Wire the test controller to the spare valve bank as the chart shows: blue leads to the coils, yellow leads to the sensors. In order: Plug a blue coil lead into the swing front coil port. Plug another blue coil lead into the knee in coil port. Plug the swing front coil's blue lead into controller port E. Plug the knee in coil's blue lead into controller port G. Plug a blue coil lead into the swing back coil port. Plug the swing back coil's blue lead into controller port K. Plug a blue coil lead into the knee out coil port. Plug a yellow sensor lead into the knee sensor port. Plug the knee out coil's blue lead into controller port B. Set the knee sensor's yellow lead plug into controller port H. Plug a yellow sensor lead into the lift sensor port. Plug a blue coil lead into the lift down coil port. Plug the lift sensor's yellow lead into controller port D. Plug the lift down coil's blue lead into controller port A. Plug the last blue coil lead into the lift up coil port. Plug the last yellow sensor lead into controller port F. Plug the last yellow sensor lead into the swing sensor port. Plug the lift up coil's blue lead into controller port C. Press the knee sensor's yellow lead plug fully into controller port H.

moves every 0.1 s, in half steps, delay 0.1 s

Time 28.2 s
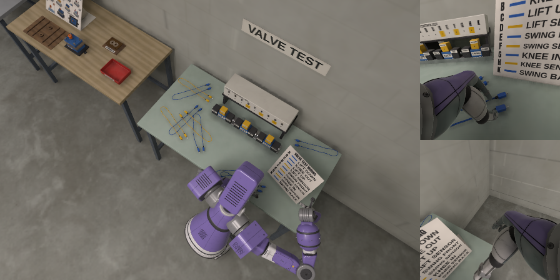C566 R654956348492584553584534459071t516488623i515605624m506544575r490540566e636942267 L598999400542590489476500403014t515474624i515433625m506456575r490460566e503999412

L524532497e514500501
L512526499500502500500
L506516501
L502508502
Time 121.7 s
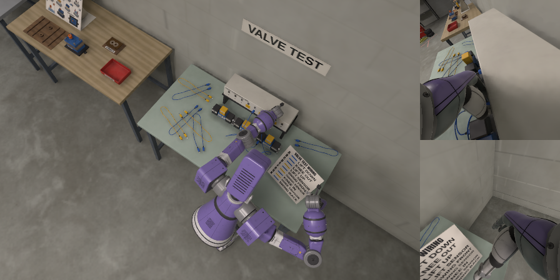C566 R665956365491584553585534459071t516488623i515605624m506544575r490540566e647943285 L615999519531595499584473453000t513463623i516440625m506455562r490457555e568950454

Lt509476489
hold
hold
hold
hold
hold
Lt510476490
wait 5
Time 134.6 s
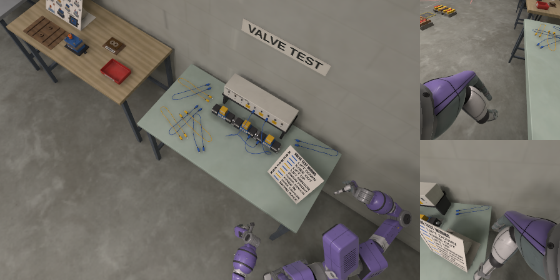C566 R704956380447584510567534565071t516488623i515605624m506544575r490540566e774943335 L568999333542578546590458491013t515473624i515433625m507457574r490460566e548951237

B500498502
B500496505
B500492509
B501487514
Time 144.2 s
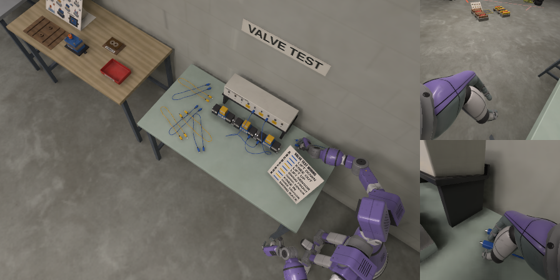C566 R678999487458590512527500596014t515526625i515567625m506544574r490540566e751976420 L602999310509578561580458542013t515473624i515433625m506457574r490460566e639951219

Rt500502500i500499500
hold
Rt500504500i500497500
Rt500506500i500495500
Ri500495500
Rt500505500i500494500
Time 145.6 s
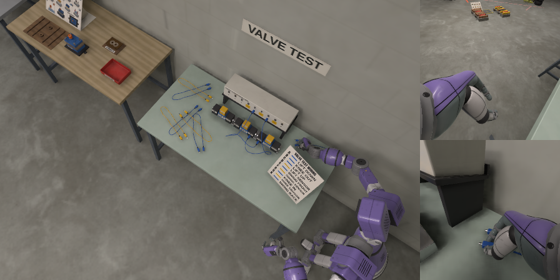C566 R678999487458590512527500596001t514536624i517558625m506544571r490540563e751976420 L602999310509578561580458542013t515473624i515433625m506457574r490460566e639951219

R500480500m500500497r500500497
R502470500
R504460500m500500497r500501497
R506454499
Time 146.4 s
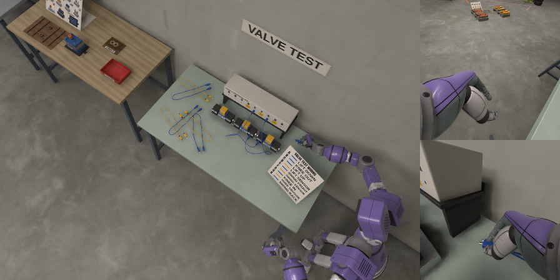C566 R680999487458590512527499596001t515536624i516558625m507544564r490542557e757970422 L602999310509578561580458542013t515473624i515433625m506457574r490460566e639951219

hold
hold
hold
hold
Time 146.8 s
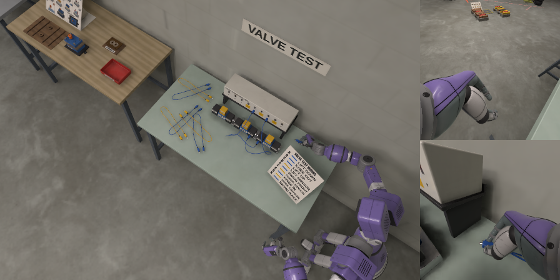C566 R680999487458590511526500597001t515536624i516558625m507544563r490542556e758969423 L602999310509578561580458542013t515473624i515433625m507457574r490460566e639951219

hold
R506488497502498504500
R514472495507494509500
R525446491512488519500
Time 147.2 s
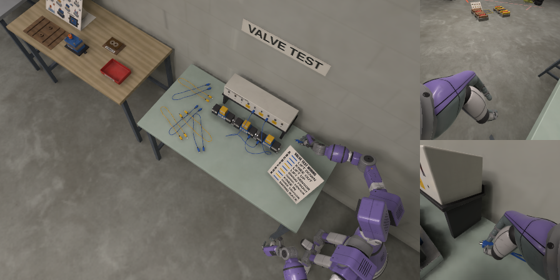C566 R680999487456589512525499597001t515536624i516558625m507544563r490542556e759969423 L602999310509578561580457542013t515473624i515433625m506457574r490460566e639951219

R533422488517484526500
R541402484518480534500
R540398478516476537500
R530422479511480529500e574454480
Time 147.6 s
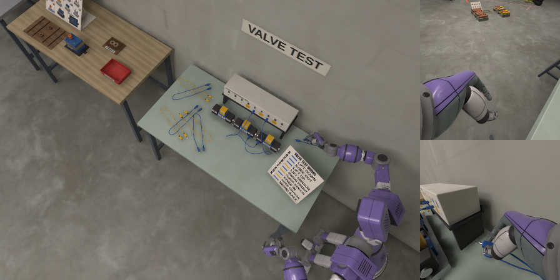C566 R687999484437576515514492599001t515536624i516558625m507544563r490542556e777961422 L602999310509578561580457542013t515473624i515433625m507457574r490460566e639951219

R519446486506486521500e550486479
R513458493502490518500e536502480
R514460495504490518500e536506478
R515456494504490518500e532504481
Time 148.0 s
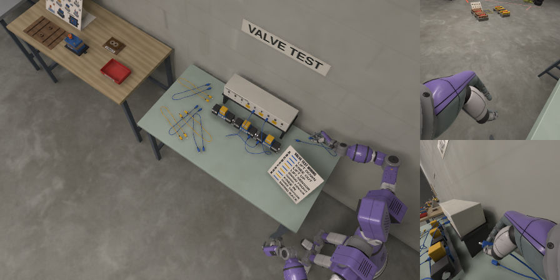C566 R690999481425565512506489599001t515536624i516558625m507544563r490542556e789955418 L602999310509578561580457542013t515473624i515433625m507457574r490460566e639951219

R515444492502490520500e534492480
R511432489503488524500e534486480
R511424487501488528500e534498476
R513416487497488532500e533512472
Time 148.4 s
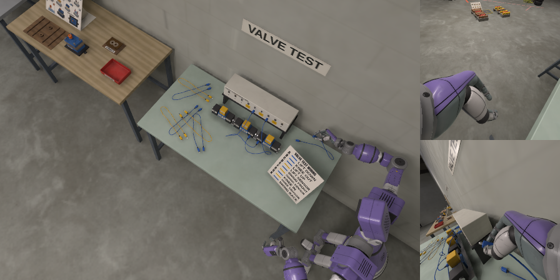C566 R693988478415552506499487599001t515536624i516558625m507544563r490542556e796954414 L602999310509578561580458542013t515473624i515433625m506457574r490460566e639951219

R517398488494486539500e532504475
R513392491488488543500e524486483
R505392491485492544500e515478492
R501392488478498543500e511488493
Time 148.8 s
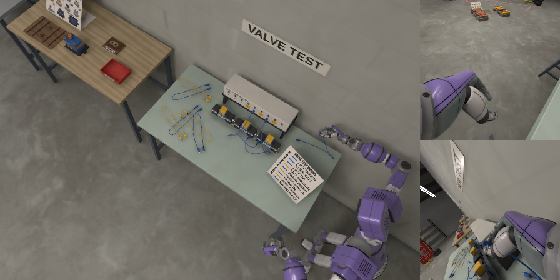C566 R695966475404527496494493600001t515536624i516558625m507544563r490542556e802954409 L602999310509578561580458542013t515473624i515433625m506457574r490460566e639951219

R502394484472504543500e509512489
R502398482468508544500t505521492m500501499r500501500e501542488
R500400480466512544500e487562493
R496402478466518542500e472566501
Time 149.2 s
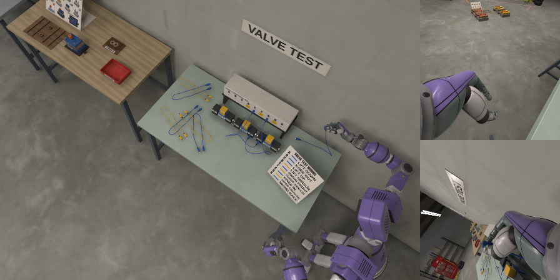C566 R695943472400495497497512599001t516535624i516558625m507545563r490543556e804956407 L602999310509578561580458542013t515473624i515433625m507457574r490460566e639951219

R494404481466522538500
R494400481466524538500
R494404481466528538500
R492402479470530535500t501521492e465444546
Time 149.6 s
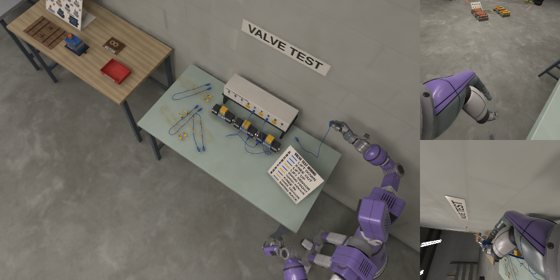C566 R694922469406470517505537593001t518535624i516558625m507545562r490543556e797966409 L602999310509578561580458542013t515473624i515433625m507457574r490460566e639951219

R492398477471532533500e490362543
R496414478477528527500e514302517
R502424484484526522500e519286488
R499442486486520518500e497328476
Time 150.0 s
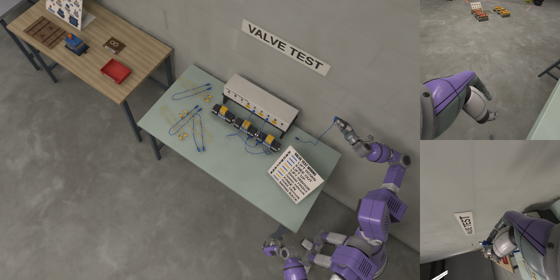C566 R694902465421457543515555582001t517536624i516558625m507545562r490543556e794941417 L602999310509578561580458542013t515473624i515433625m507457574r490460566e639951219

R492438483488518515500e475362476
R488420479488524517500e457366470
R485396471490530519500
R484384465497530514500
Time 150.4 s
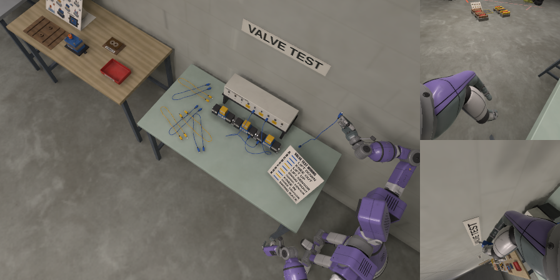C566 R693887462435452559520564574001t517536624i516559625m507545562r490543556e790908411 L603999310509579561580458542013t515473624i515433625m506457574r490460566e639951219

R490380467507526509500
R493376471516520500500e454430463
R493376473523514492500e464446466
R491382473531510485500e474456465
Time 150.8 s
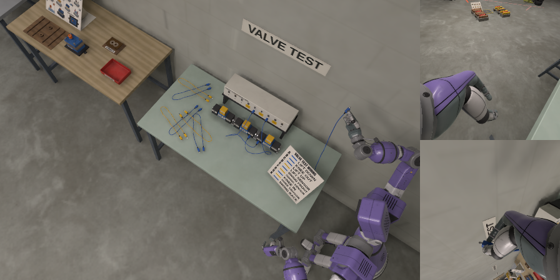C566 R691861455448445565530560574001t517536624i516559625m507545562r490543556e778887402 L602999310509578561580458542013t515473624i515433625m506457574r490460566e639951219

R487390473534508478500e480466466
R489390473539504472500e489478475
R491392475541502466500e498486482
R489396473540502464500e497494494
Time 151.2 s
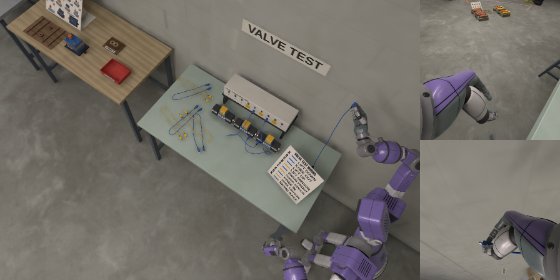C566 R688837449441439553542533585001t517536624i516558625m507545562r490543556e773879395 L602999310509578561580458542013t515473624i515433625m506457574r490460566e639951219

R487400471540504462500e496494496
R487406473540504460500e496498498
R491416475538504462500e498498498
R492428479532504464500t501521492e494502503
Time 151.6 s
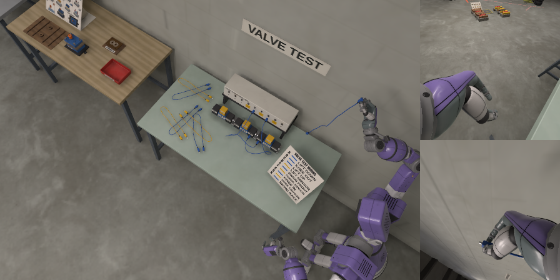C566 R685816443425445538548495587001t517536624i516558625m507545562r490543556e772878394 L602999310509578561580457542013t515473624i515433625m507457574r490460566e639951219

R494434481527504471500e492496499
R495450486522504476500e491494495
R499460486518504482500e496496496
R499474490513502487500e496502502
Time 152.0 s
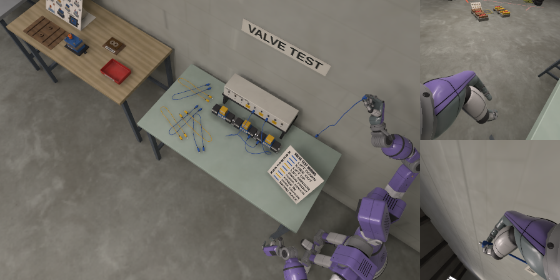C566 R684804439416455532548470583001t516536624i516558625m507545562r490543556e771877393 L602999310509578561580458542013t515473624i515433625m507457574r490460566e639951219

R499484494509500493500e497502506
R500494498504500498500e498502504
Re498502502
hold
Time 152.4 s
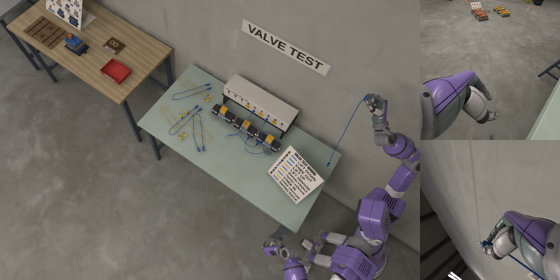C566 R684801438415458530546463580001t517536624i516558625m507545562r490543556e770877393 L602999310509578561580458542013t515473624i515433625m506457574r490460566e639951219

R500500500500500500500
hold
hold
hold
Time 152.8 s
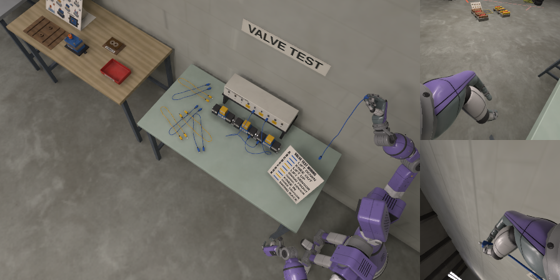C566 R684801438415458530546463580001t516536624i516558625m507545562r490543556e770877393 L602999310509578561580458542013t515473624i515433625m507457574r490460566e639951219

hold
hold
Rt500521492i504478490
hold
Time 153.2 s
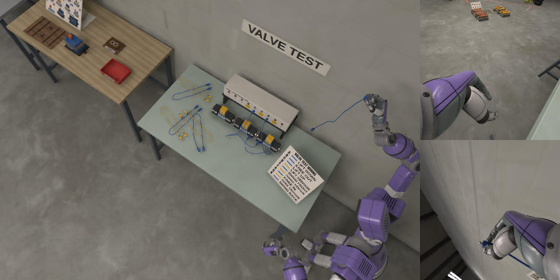C566 R684801438414458530546463580001t516536624i516558625m507545562r490543556e770877393 L602999310509578561580458542013t515473624i515433625m506457574r490460566e639951219

hold
hold
hold
hold
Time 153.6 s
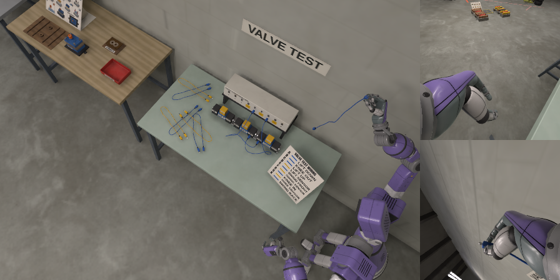C566 R684801438414458530546463580001t515535624i516558625m507545562r490543556e770877393 L602999310509578561580458542013t515473624i515433625m507457574r490460566e639951219

hold
hold
hold
hold
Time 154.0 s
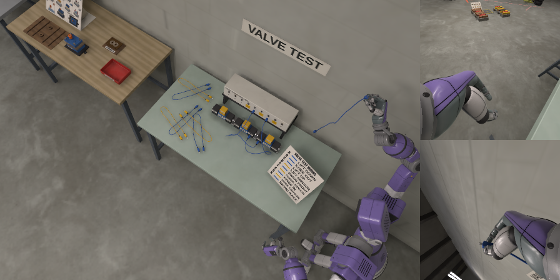C566 R684801438414458530546463580001t515535624i516558625m507545562r490543556e770877393 L602999310509578561580458542013t515473624i515433625m507457574r490460566e639951219

hold
hold
hold
hold
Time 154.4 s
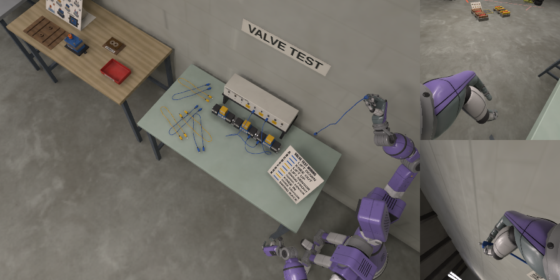C566 R684801438415458530546463580001t515535624i516558625m507545562r490543556e770877393 L602999310509578561580458542013t515473624i515433625m507457574r490460566e639951219

hold
Rt503522492i504479491
hold
hold
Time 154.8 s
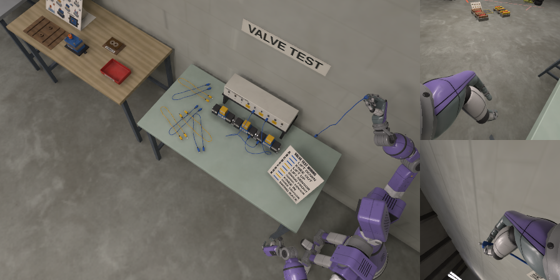C566 R684801438415458530546463580001t515535624i516558625m507545562r490543556e770877393 L602999310509578561580458542013t515473624i515433625m506457574r490460566e639951219

hold
hold
hold
hold
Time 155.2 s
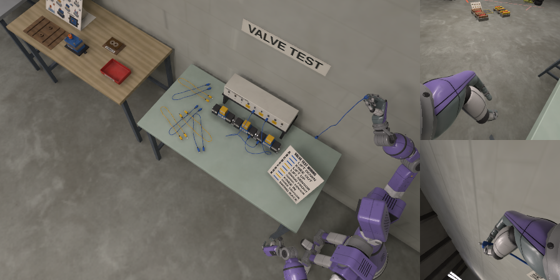C566 R684801438415458530546463580001t515535624i516558625m507545562r490543556e770877393 L602999310509578561580458542013t515473624i515433625m507457574r490460566e639951219

hold
hold
hold
hold
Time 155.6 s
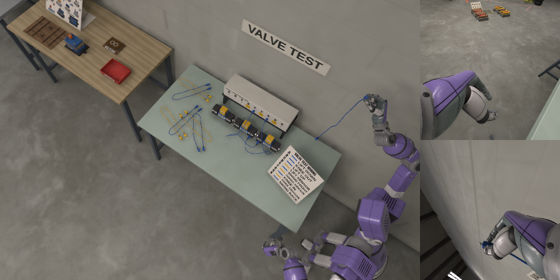C566 R684801438415458530546463580001t515535624i516558625m507545562r490543556e770877393 L602999310509578561580458542013t515473624i515433625m506457574r490460566e639951219

hold
hold
hold
hold
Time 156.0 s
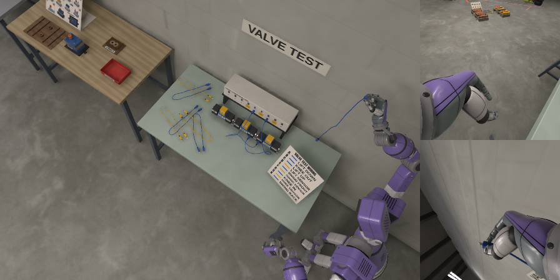C566 R684801438415458530546463580001t515535624i516558625m507545562r490543556e770877393 L602999310509578561580458542013t515473624i515433625m507457574r490460566e639951219

hold
hold
hold
Rt504522491
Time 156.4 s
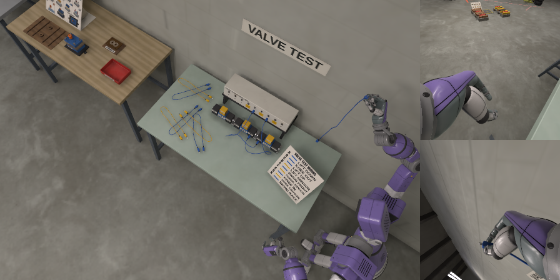C566 R684801438414458530546463580001t515535624i516558625m507545562r490543556e770877393 L602999310509578561580458542013t515473624i515433625m506457574r490460566e639951219

hold
hold
hold
hold
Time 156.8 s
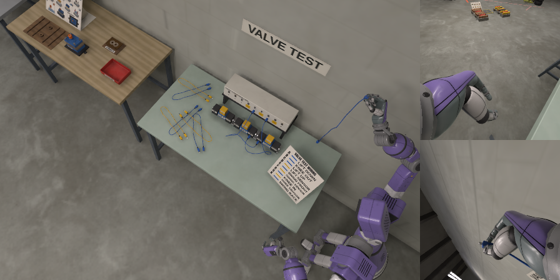C566 R684801438415458530546463580001t516535624i516558625m507545562r490543556e770877393 L602999310509578561580458542013t515473624i515433625m506457574r490460566e639951219

hold
hold
hold
hold
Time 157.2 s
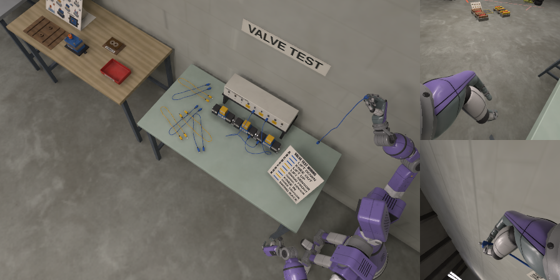C566 R684801438415458530546463580001t516535624i516558625m507545562r490543556e770877393 L602999310509578561580458542013t515473624i515433625m506457574r490460566e639951219

hold
hold
hold
hold
